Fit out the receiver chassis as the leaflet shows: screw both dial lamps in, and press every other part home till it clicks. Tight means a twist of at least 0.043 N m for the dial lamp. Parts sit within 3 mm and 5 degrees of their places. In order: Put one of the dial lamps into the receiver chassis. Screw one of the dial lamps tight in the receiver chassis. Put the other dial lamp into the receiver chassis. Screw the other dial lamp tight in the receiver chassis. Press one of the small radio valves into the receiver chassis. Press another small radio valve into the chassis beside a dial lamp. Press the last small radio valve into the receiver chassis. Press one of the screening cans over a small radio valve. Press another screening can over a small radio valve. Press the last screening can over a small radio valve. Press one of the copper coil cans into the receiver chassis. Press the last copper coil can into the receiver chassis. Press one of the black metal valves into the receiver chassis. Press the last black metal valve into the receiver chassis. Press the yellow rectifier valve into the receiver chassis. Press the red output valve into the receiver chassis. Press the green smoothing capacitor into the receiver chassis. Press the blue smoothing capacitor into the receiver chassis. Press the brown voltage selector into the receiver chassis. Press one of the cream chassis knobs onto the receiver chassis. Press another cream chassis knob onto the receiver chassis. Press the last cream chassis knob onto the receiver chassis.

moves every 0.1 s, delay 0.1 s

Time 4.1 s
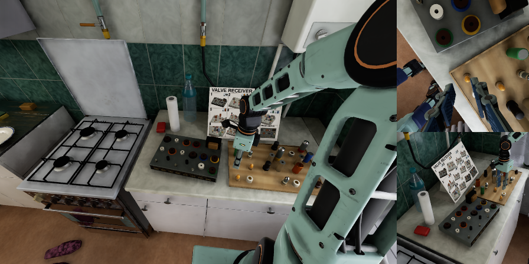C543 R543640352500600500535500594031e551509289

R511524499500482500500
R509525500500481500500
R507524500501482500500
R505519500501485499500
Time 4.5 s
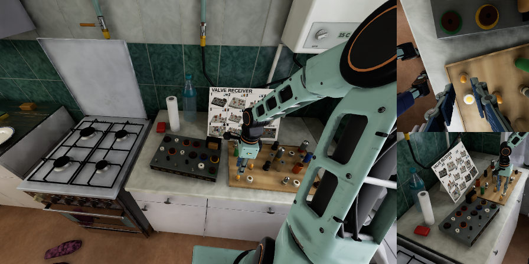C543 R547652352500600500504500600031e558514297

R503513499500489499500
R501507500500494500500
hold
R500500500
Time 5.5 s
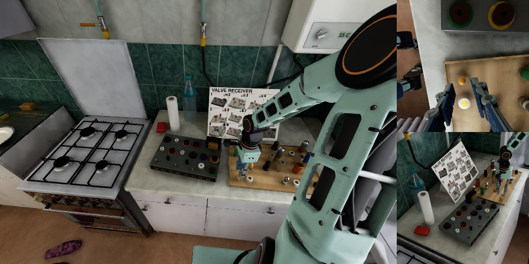C543 R548656352500600500494500600031e560516300

hold
hold
R500507500
R499514500
R499517501
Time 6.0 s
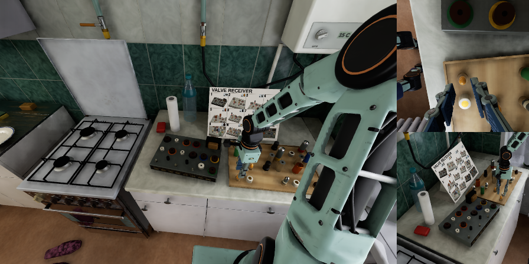C543 R548657352500600500494500600031e560517301

R499515500
R500512500
R500508500
R500504500
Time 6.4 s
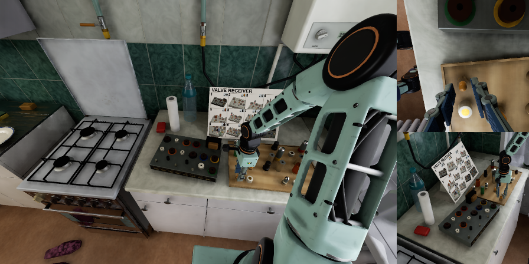C543 R548664352500600500494500600031e560520306

hold
hold
R500500500500500500477
hold
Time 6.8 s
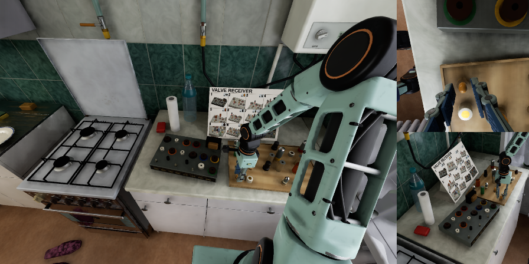C543 R548665352500600500494500600031e560521306

hold
hold
hold
hold
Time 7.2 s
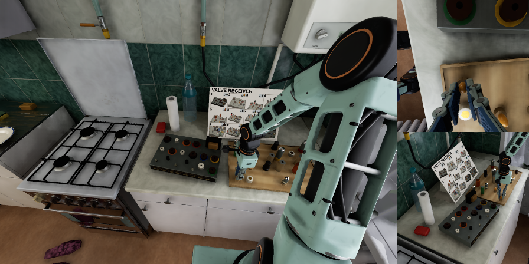C543 R548665352500600500494500600014e560521306

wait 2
R500490501
R498480501500498500500
R489473503500491500500
R477473506500483500500
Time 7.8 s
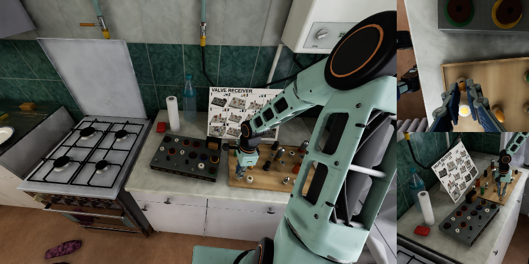C543 R547659352500600500491500600014e559517301

R462478509500473500500
R451485511500466500500
R446491513500463500500
R446494514500463500500e495512520
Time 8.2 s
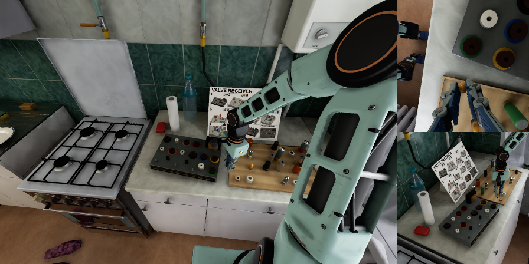C543 R529650356500600501450500586014e555517303

R447494515500463501500e495515523
R448494515500463501500
R447495514500463501500
R447496513500463500500
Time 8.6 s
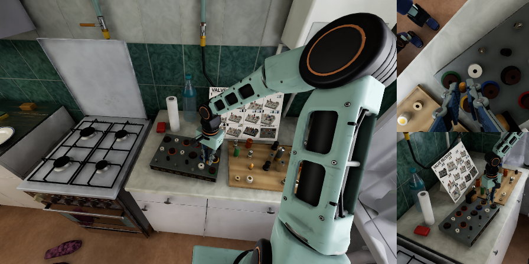C543 R506648363500600500411500546014e551524313

R446496513500463500500
R445496514501463501500
R445496516501463501500
R448497516500463501500
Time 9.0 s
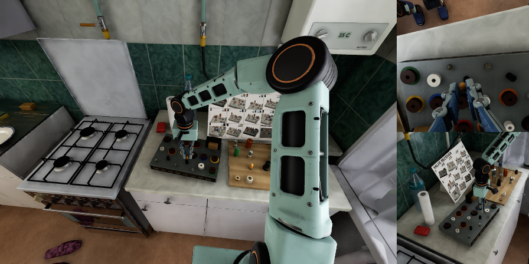C543 R482646369500600500400500491014e542534325

R454502513500463501500
R464506509501464501500
R478509506501469501500
R490510504501478500500
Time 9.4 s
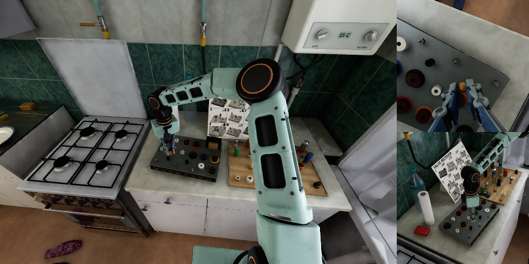C543 R464647374500600499420499440014e533545333

R497507502501488501500
hold
hold
hold
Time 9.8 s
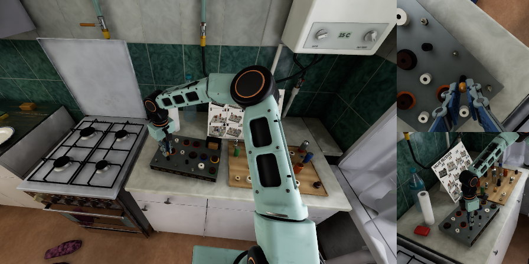C543 R462649375499600500430500428014e533547333

R500500499500499499500
R500502499500494499500
R500503499500490500500
R500504499500493500500
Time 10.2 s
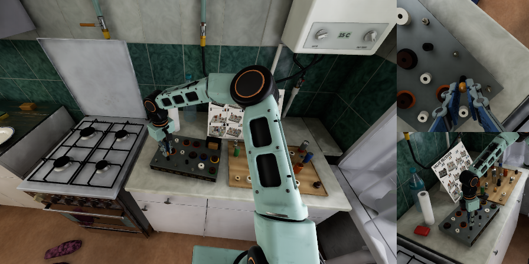C543 R462650375500600500433500425014e533547334

R501505499500497500500
R500506499
R500507500
R500507500
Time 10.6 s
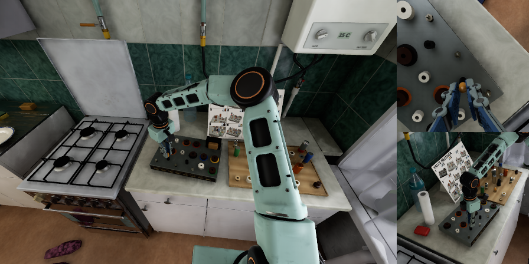C543 R463652374500600500439500421014e533548334

R501507499
R500500500
hold
hold
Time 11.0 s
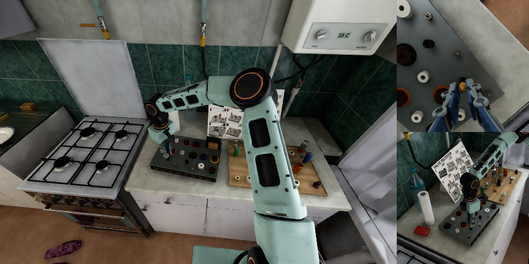C544 R463652374500600500439500421014e533548334

hold
hold
hold
R501500498500523500500
R500501498500545500500
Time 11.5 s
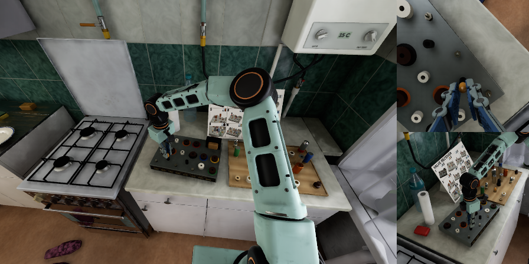C543 R462652374500600500435500424014e533547334

R500501498499552500500
R500501499499554500500
R500501499500554500500
R500501499500553499500
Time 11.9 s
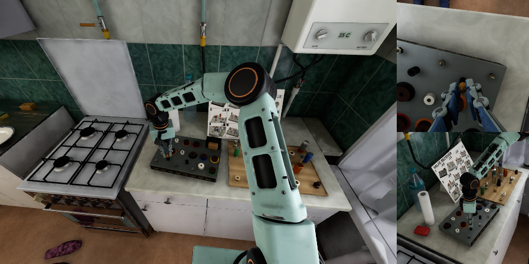C543 R462652374499600500401499483014e529543331

R500501499499553500500
R500502499499554500500
R500502499500553500500
R500502499500553499500
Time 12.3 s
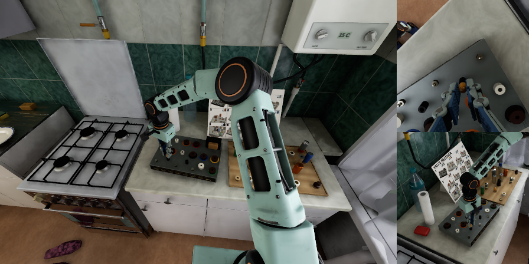C543 R462653374499600500427499568014e521538327

R500502499500554499500e488494493
R500501499500553500500
R500501499500553500500
R501501499499553500500
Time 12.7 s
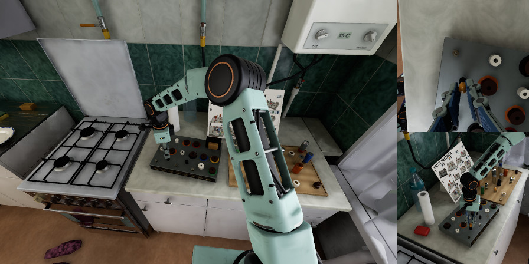C543 R462653374500600501499499600014e516536323

R501501499499553500500
R501501499500553499500
R501501499500553499500
R501502499500553500500
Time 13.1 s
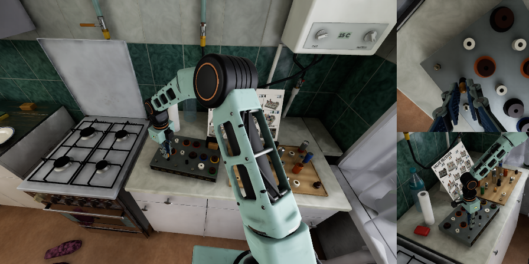C543 R462653374500600500572500570014e510534319

R501502499499553500500
R501501499499554499500
R501501498500554499500
R501501498500553500500
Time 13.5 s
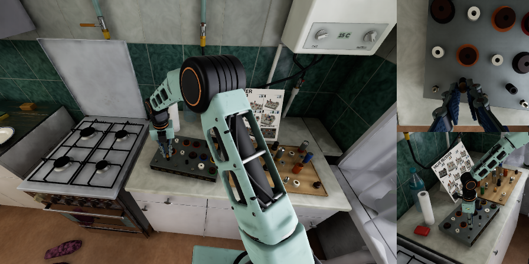C543 R462653375500600500600500506014e505533316

R501501498500553500500
R501501498499554499500
R501501498499554499500
R501501498500554500500
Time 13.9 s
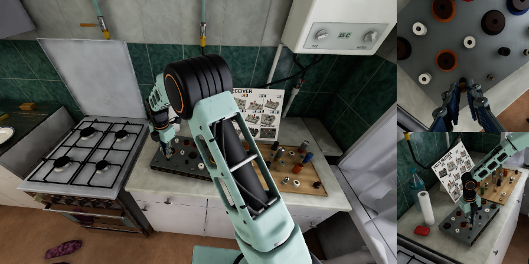C543 R462653375500600500574500432014e499532312

R501500498500553500500
R501500498499553499500
R501499498499553499500
R501499498500553499500
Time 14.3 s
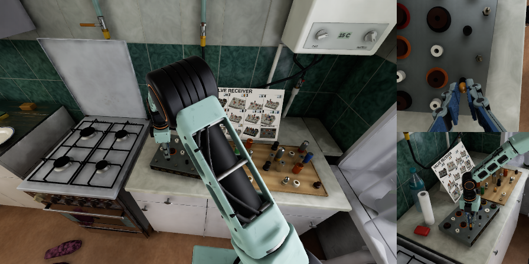C544 R462653374499600500501500400014e493533308

R501498498500554499500
R501498498499550500500
R501498498500531500500
R501498498500510499500
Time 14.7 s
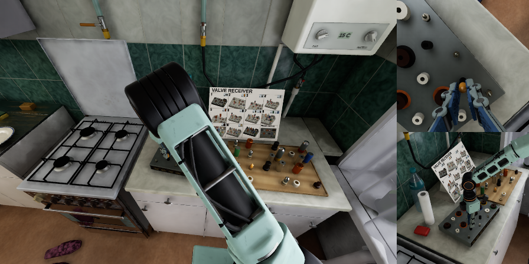C544 R463653374499600500430499429014e487534304

hold
hold
R500499499500500500500
hold
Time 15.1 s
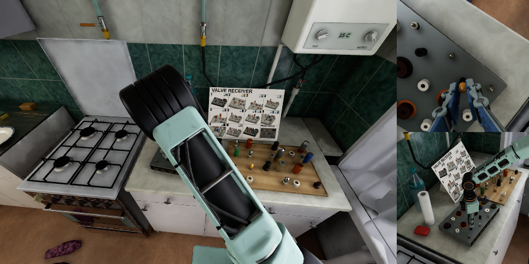C544 R463653374500600501423500436014e486535304

hold
hold
R500500500500500500500
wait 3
R500500500500500500514
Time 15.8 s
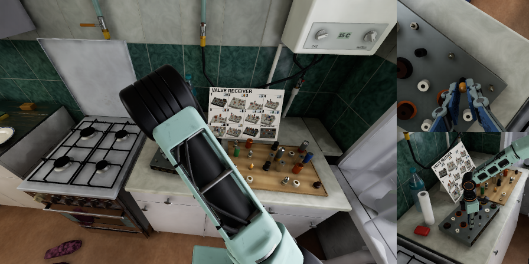C543 R462653374499600501423500437014e486535304

R500500500500500500511
hold
hold
hold
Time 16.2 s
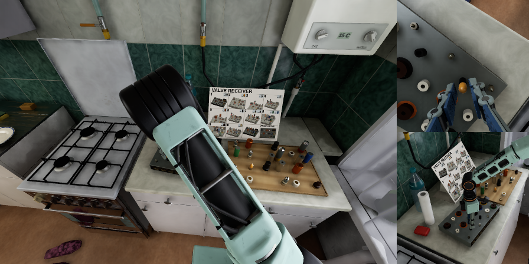C543 R462653374499600501423500437025e486535304

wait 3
R500500500500499500500
hold
R500500500499499500500
hold
hold
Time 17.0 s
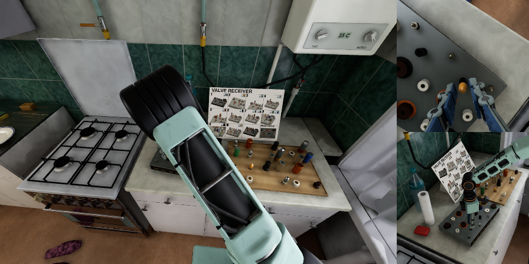C543 R462653375500600500424500436025e486535305

R499500500500496500500
R500499500500476500500
R500498499500455500500
R501498500500445500500
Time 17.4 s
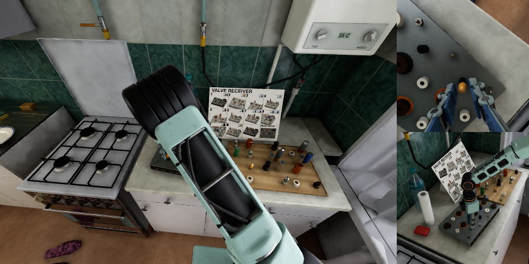C543 R462653374500600500442500419025e489534306

R500500500500443500500
R500501500500443500500
R500500500500443500500
R500500500500442500500
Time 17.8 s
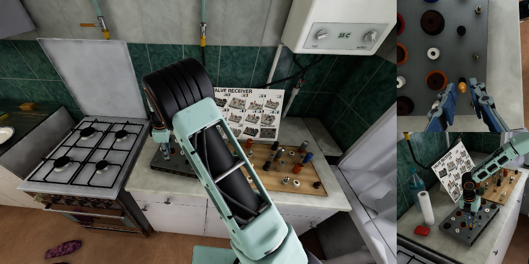C543 R462653374500600500512500401025e493533309

R499500500500443501500
R500500500500444500500
R500500500500443500500
R500501500499443500500
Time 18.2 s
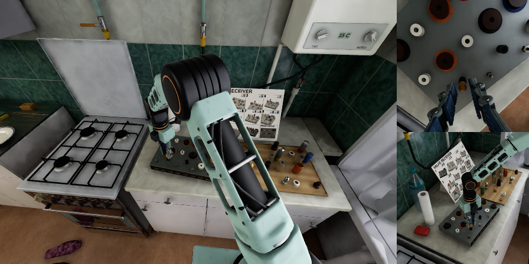C543 R462653374500600500584500446025e500532313

R500501500499443500500
R500500500500443500500
R500500500500444500500
R501500500500443500500
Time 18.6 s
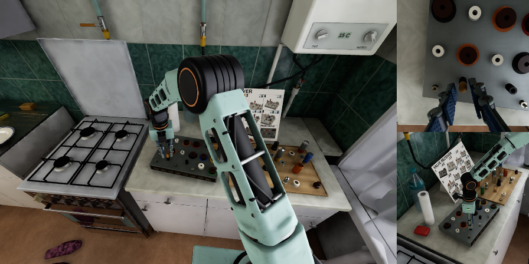C543 R462653374500600500596500529025e506533317

R501500500500443500500
R500500499500444500500
R500501500499443500500
R500501501499444500500
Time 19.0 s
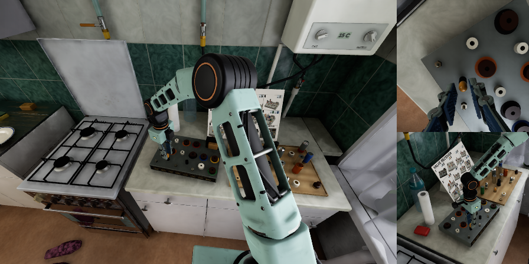C543 R462653374500600501540499592025e513534321

R500501501500444500500
R500500500500443500500
R500500499500443500500
R500500500500444500500
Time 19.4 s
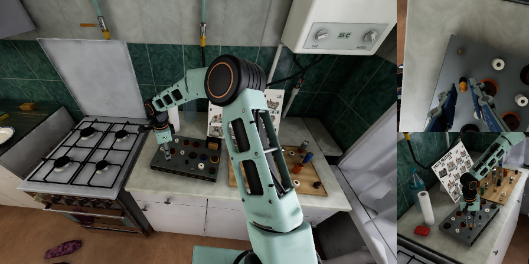C543 R463653374500600500447500585025e521538326

R500500500500443500500
R500500500500443500500e517512511
R500500500500444500500
R500500500500443500500
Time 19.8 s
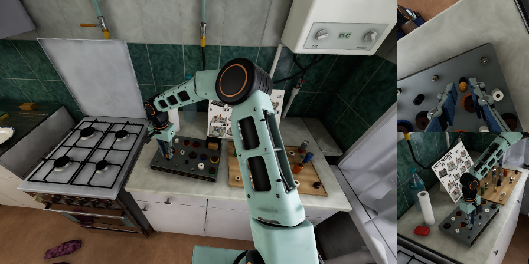C543 R463653374500600500401500514025e527543331

R499500499499443500500
R500501499499443500500
R500501500500447501483
R500500500500467501500
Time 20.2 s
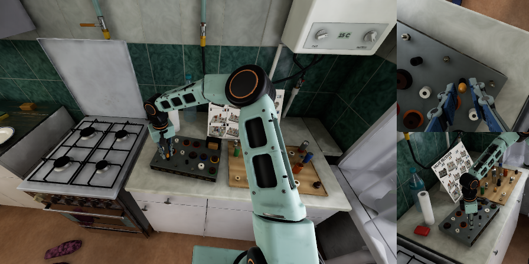C543 R462653374500600500424500435025e532548334

R500500500500489500500
hold
hold
hold
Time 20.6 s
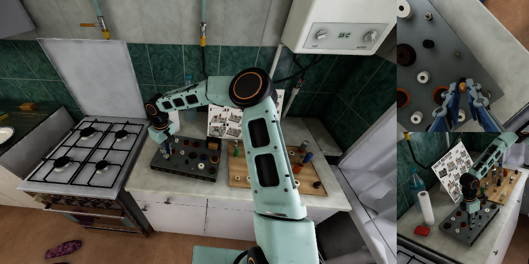C543 R462653374500600500438500421014e533548334

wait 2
R499500500500522500500
R499501500500545500500
R499501500500553500500
R499501500500554500500
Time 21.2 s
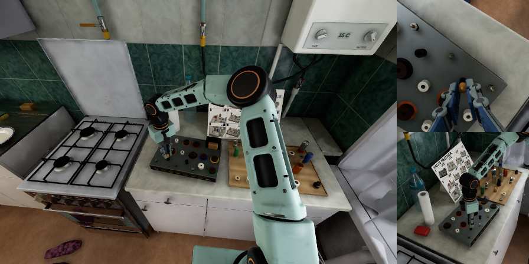C543 R462653375500600500416500445014e530546333

R500501500500553500500
R500501500500553500500
R500501500500553500500e489492493
R500501500500554499500
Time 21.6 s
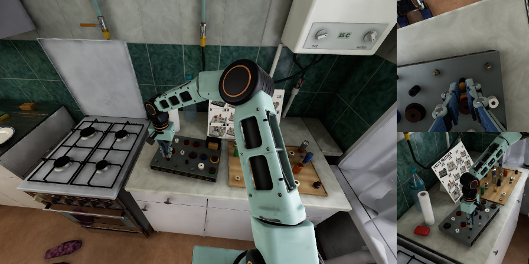C543 R462653374499600500403499523014e525541329

R500501500500553499500
R500501500500553500500
R500501500500554500500
R500501500500553500500
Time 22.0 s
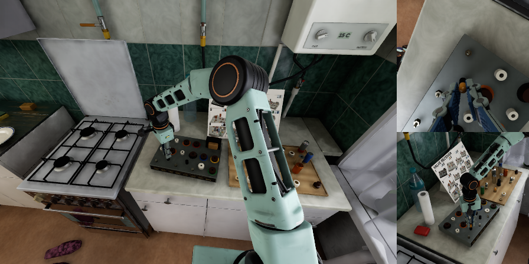C543 R462653374500600501450499587014e520537326

R501501499500553500500
R501501499500553500500
R501501499499553499500
R501501499499554499500
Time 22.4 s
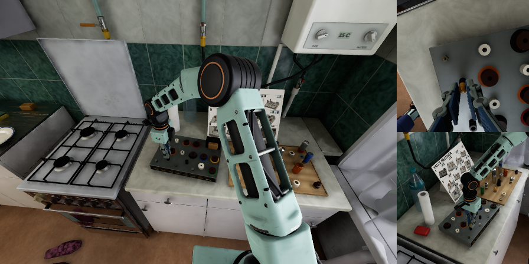C543 R462653374500600501538499592014e512534321

R501501498499553500500
R500501498500552500500
R500501498499553499500
R500501498499553500500
